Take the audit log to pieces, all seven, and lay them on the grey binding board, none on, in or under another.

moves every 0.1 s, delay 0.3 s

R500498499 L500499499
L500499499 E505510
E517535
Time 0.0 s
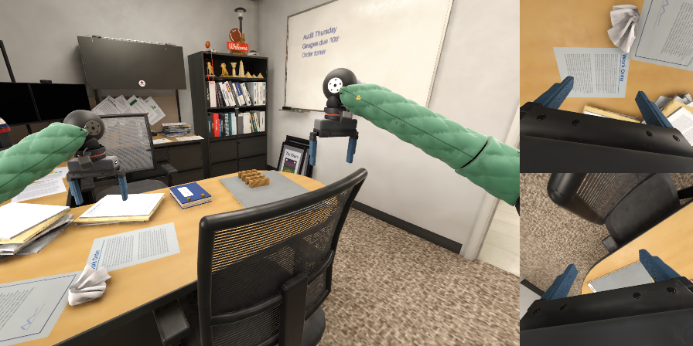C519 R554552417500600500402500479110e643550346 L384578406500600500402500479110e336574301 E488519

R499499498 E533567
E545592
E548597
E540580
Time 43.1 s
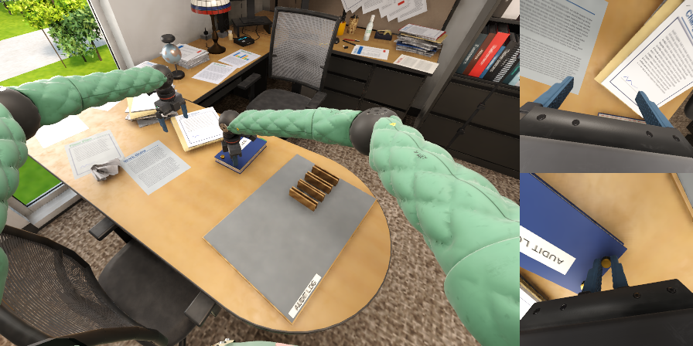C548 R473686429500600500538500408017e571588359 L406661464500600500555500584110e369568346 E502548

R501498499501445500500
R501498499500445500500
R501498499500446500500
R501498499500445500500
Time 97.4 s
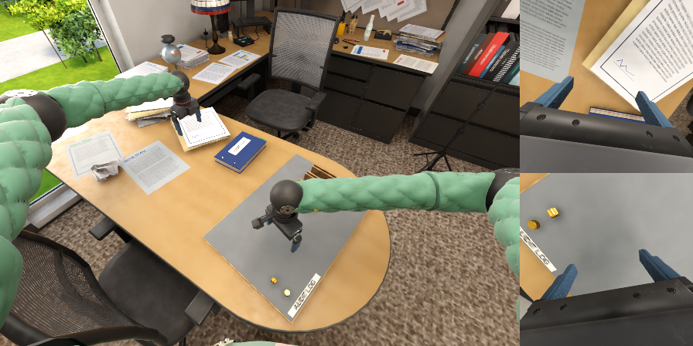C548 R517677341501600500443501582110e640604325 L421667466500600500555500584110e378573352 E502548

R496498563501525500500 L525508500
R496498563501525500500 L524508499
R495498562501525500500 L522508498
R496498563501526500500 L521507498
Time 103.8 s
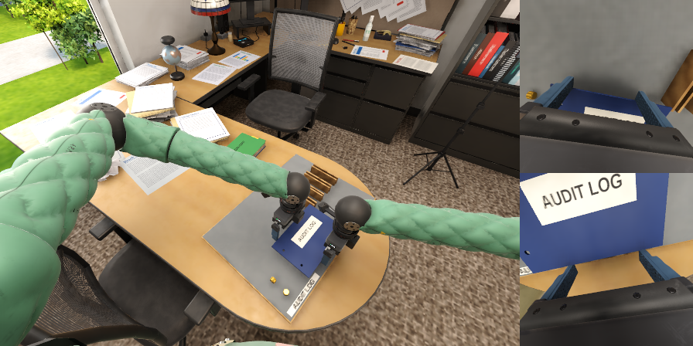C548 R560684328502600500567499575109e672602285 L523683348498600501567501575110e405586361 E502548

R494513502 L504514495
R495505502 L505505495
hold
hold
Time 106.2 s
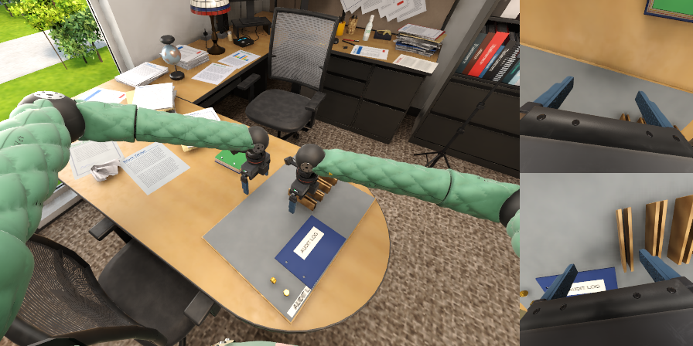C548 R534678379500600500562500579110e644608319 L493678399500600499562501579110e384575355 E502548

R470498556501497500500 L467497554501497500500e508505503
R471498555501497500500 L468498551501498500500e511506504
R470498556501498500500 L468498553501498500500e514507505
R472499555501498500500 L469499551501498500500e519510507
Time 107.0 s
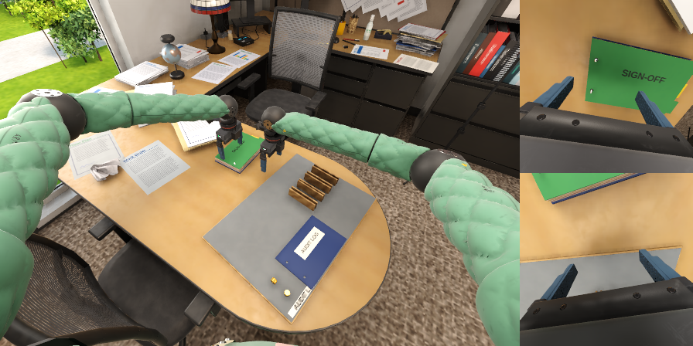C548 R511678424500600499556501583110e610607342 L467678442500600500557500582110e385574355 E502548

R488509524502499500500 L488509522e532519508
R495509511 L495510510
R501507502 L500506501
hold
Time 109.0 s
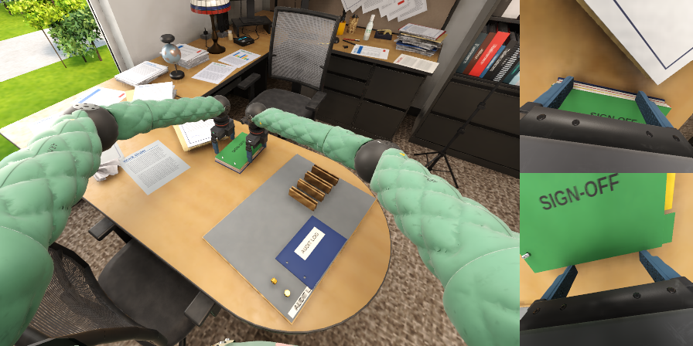C548 R497690447501600499554500584110e577607351 L458690460499600501554500584110e399585357 E502548

R496485501 L507486496
R496488501 L507489496
R496492501
hold
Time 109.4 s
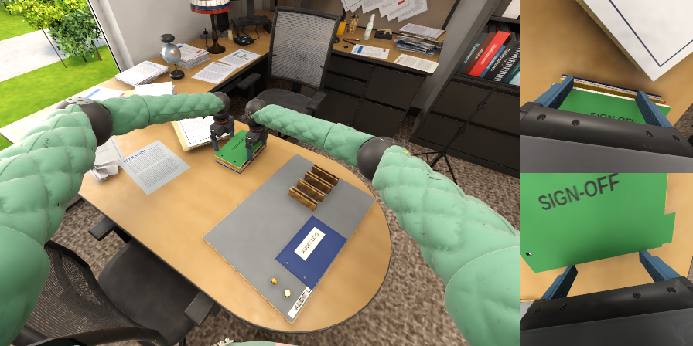C548 R497686447501600499554500584110e578605352 L458685460499600501553500585110e397581357 E502548

hold
hold
R498490496 L509491491
R500485489501503502500 L512486485
R504485476501507502500 L518486477499506499500
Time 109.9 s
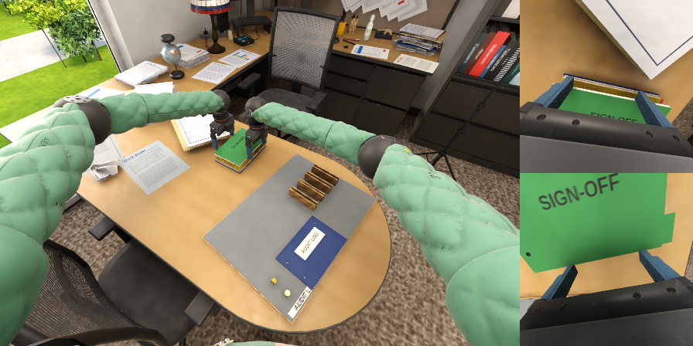C548 R497684447501600499554500584110e578604352 L458684460499600501554500584110e397580357 E502548

R506490464501511501500 L523490471499512499500
R506493458501517501500 L526494471499517498500
R503495458501521502500 L526497475498521498500e509504502
R502497458501523502500 L528499476498523498500
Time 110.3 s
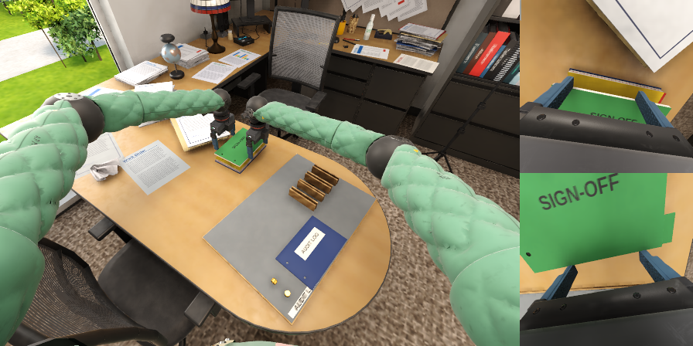C548 R499681441501600499556500583110e586604351 L460680455498600501556500583110e393577356 E502548

R501497460501523502500 L529499476498523499500
R500496461501523502500 L528499474498522499500
R500496462501523501500 L529499473498523499500
R499496464501522501500 L529499472498522499500e514506504
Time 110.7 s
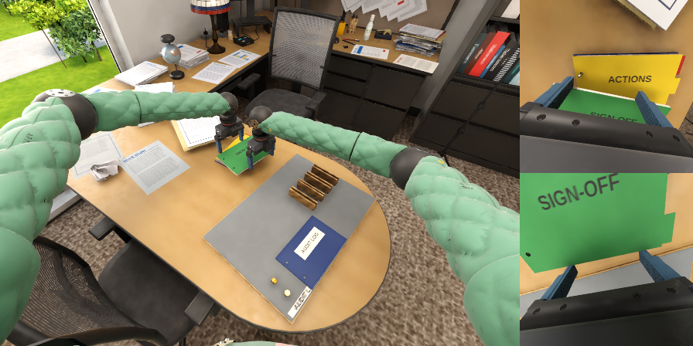C548 R502680420501600500579499562110e603610343 L469679446499600502579500562110e391575357 E502548

R499497464501523501500 L530500471498523499500e516505505
R499497466502523501500e507519485 L530499470498523499500
R499497467502522501500 L530499469497522499500
R499498468501522501500 L530500467497522500500
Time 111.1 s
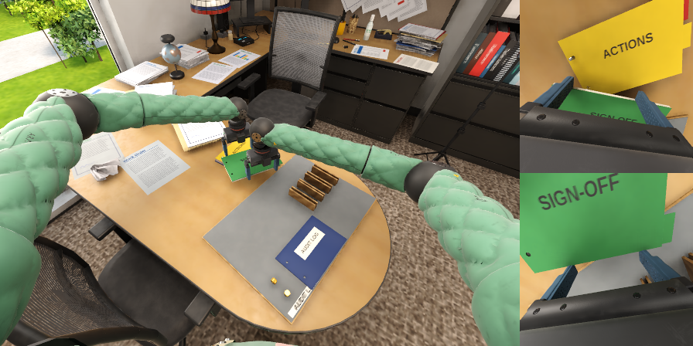C548 R502680403501600499594500534110e611616337 L480679437499600502594500534110e392575357 E502548

R499497470501522500500 L529500467498522500500
R499497471502523500500 L530500466498522500500
R499497472502523500500 L529500464497522500500e517503505
R499498473501523500500 L529500462497522500500
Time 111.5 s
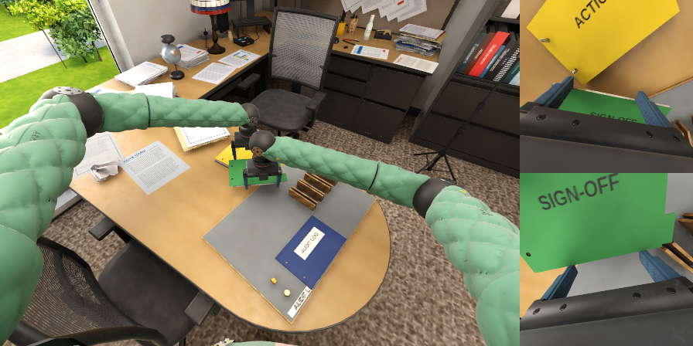C548 R502680389500600499600500506110e614622331 L490679428499600502600500506110e394575358 E502548

R500498475501522500500 L528499462498522500500
R500498474501523499500 L528501460498522501500
R500498477502522499500 L526501460498522501500
R502500477502521499500 L525503459497521501500
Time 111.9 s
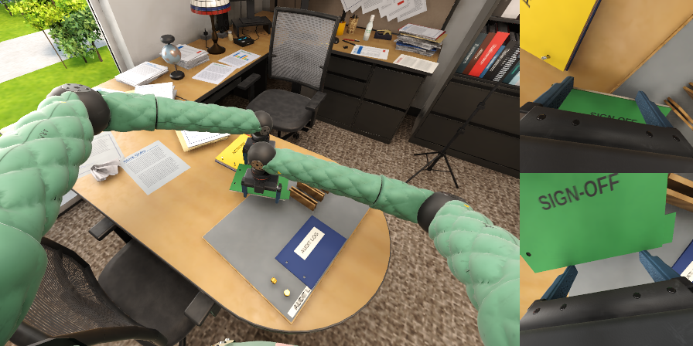C548 R501680373499600499595500470110e617631323 L503679414500600502595500470110e399574360 E502548

R504503477501519499500 L523506459497519501500e519506504
R505511479501515499500 L519512462498515501500
R507517483501510499500 L513518469499510501500
R506521491501505499500 L506523480498505501500
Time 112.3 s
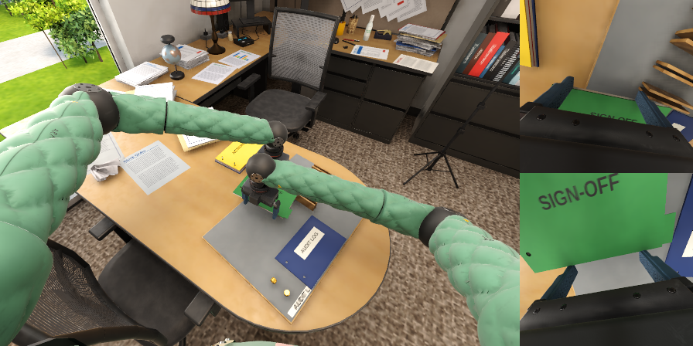C548 R500680362499600499582500442110e618638316 L515680400501600502582500442110e405575362 E502548

R504522499 L500523490
R503518503 L497519494
R503513503 L497514495
R503505504 L497507495
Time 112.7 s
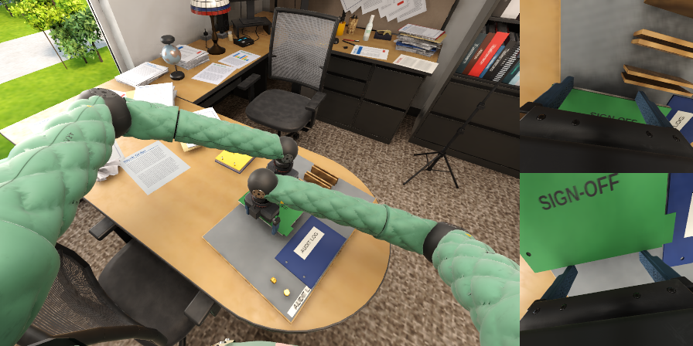C548 R501687355499600499574500433110e619642312 L520687391501600501574501433110e408579363 E502548

hold
hold
R500499501 L499500498
R498499498 L502500500
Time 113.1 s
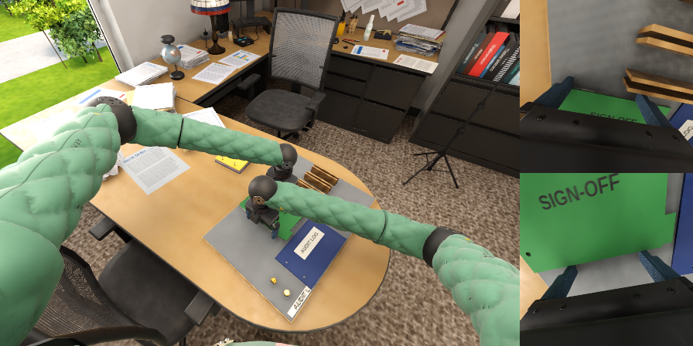C548 R501693355499600499574500433110e619644310 L521693391501600501574500433110e410583362 E502548

R497499496 L503499502
R497496496 L502495503
R498488498 L500487501
R498479500 L499479501e500490502
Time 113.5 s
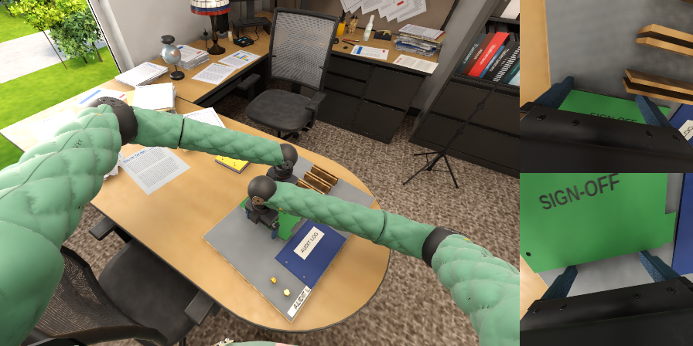C548 R501693354499600500574500433110e618644310 L521693391500600500574500433110e411583362 E502548

R497470507500498500500 L494471509500497500500e496486502
R496467515500493500500 L487467520500493500500e491485501
R498475524500485499500 L477474533500485500500e487490499
R500484532500478499500 L468482544501478499500e485497497
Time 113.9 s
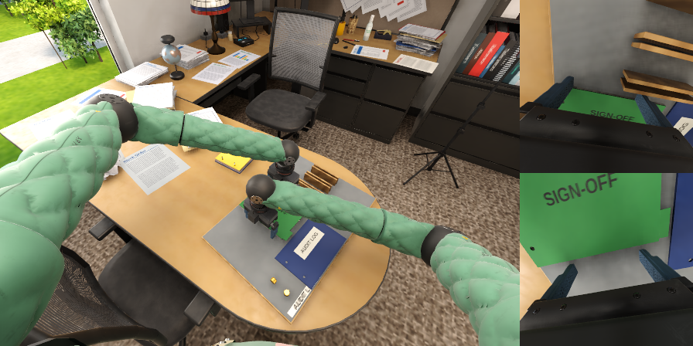C548 R500689354500600500574500433110e618643311 L521689392500600500574500433110e411580362 E502548

R501491538500472500500 L460491550500472499500e483502495
R502496540500470500500 L458496550500469500500e489505496
R504498542500469500500 L457499547500469500500e491507496
R505497545501468500500 L457498545501469500500e492507496
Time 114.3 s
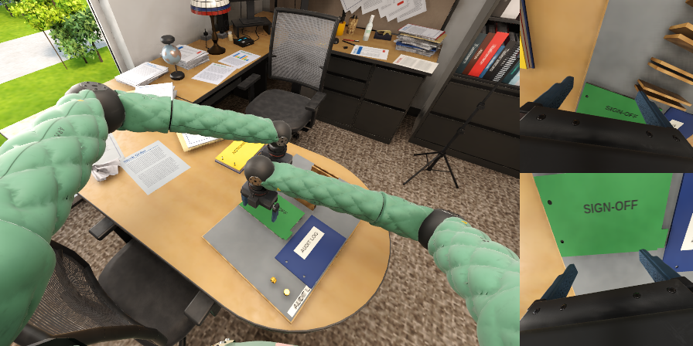C548 R499679364500600500586500449110e616635320 L512678406500600500586500449110e404574362 E502548

R505497547501469501500 L457498542501469500500e495508497
R505498550500469501500 L457498540501469500500e499508499
R504498554500469500500 L458498537500469500500
R503498556501469500500 L459498535500469501500
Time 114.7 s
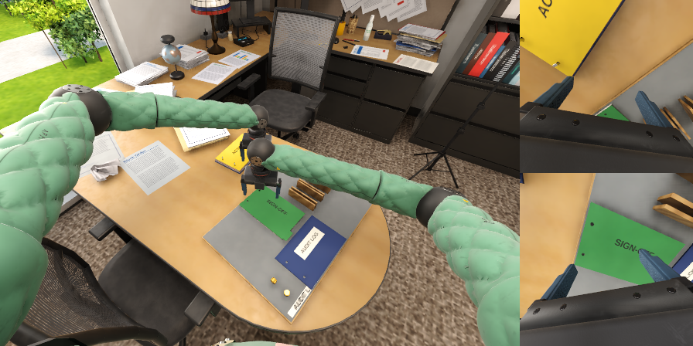C548 R501678382500600500600500493110e615624329 L495678426500600499600500493110e397575359 E502548

R501498559501469500500 L460498532501469501500
R500498560501469500500 L462498528501469500500e506508501
R498498560501470500500 L465498525501470500500e509508503
R497499559501472500500 L468499524501472500500e512510503
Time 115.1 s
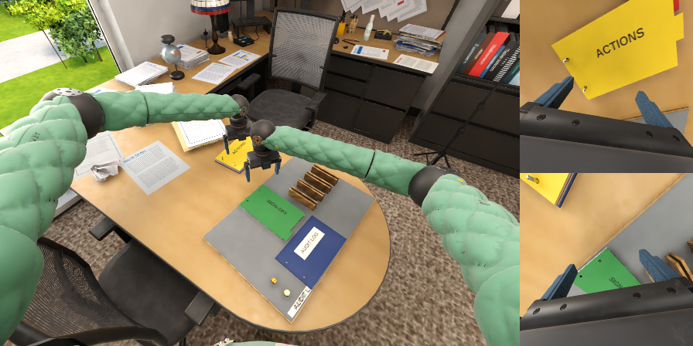C548 R503678405500600500592500538110e610614338 L476678443500600499592500539110e394576358 E502548

R495502553501477501500 L474502523500478500500
R493504543501485501500 L481505522500486501500
R495509526501492500500 L490508514501492501500
R497510511 L496509506
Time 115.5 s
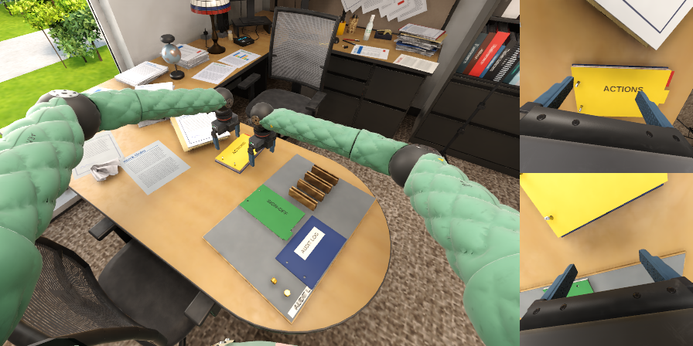C548 R502678432500600499567500574110e596605348 L461678455500600500566500575110e392576357 E502548

R500507502501499500500 L499505501
L501500499500500500500
hold
hold
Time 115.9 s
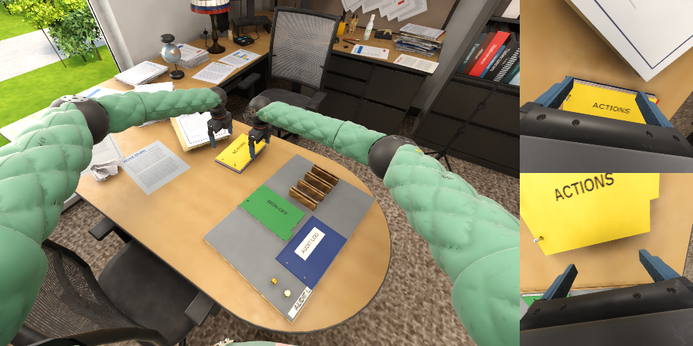C548 R500683445500600500555500584110e584604351 L455683461500600500555500584110e397580357 E502548

R499504499 L502505498
R498510500 L503510498
R498515501 L504514497
R499515501 L504514498
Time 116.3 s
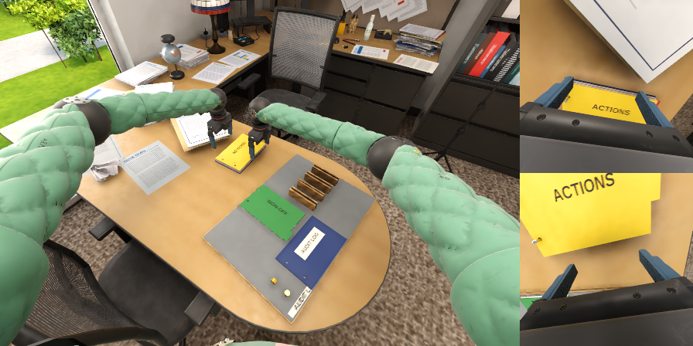C548 R500683445500600500555500584110e584604351 L455683462500600500554500584110e397581357 E502548

R498513500 L504513497
R497509500 L503509496e521512503
R496504501 L504504496
R496500502 L506499496
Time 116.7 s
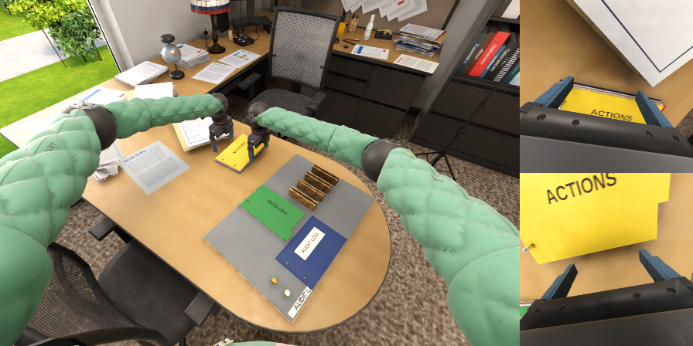C548 R499690446500600500555500584110e580607351 L457690461501600500555500584110e400585357 E502548

R496498502 L506498495
R496497502 L505497495
R496493502 L506493495
R496487502 L507487496
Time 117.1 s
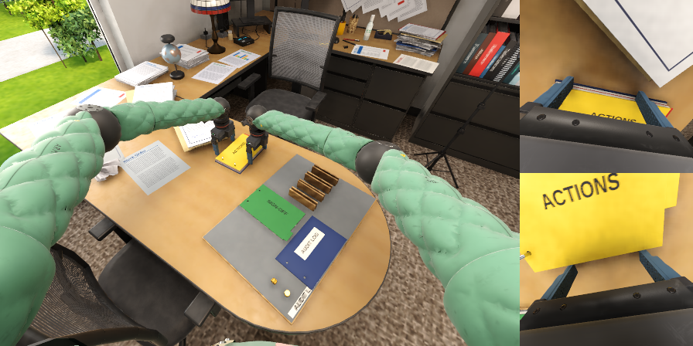C548 R497692447500600500554500584110e577607351 L458692460500600500554500584110e400585357 E502548

R496481501 L507482496
R496479500 L507481495
R496481501 L507483495
R496485501 L507487496
